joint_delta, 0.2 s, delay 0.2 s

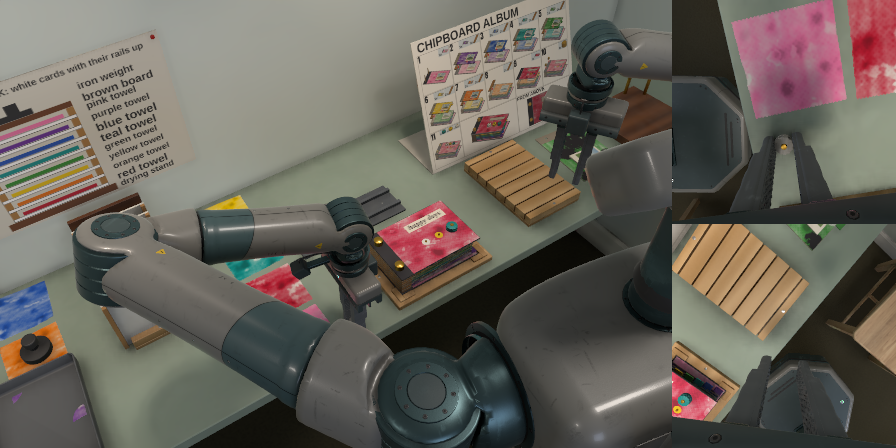R joints 87 52 -74 124 -84 102 -59, 492 -252 166, 0 0 -100, -74 -67 0, 32. L joints 95 44 -114 133 -102 73 9, 435 196 13, 0 0 -100, 99 16 0, 21. Torso joints 627. Camera -182 380 966, 66 -18 -73, -33 -94 -7

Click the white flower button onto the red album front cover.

R500500500501500500500500 L540506526513557522493494
